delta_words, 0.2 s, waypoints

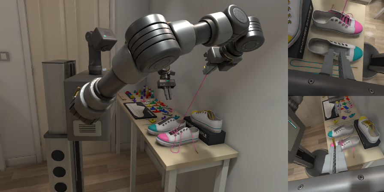R 247 72 706, -22 59 78, 96 0 27, 2. L 169 292 1124, 15 81 -57, -96 0 -26, 12. Base. Camera 507, 1 25 97, 100 -4 0

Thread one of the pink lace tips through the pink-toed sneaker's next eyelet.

R left 15 down 19 away 24 tipnear 3 tipright 1 close 2 L right 0 B500500500
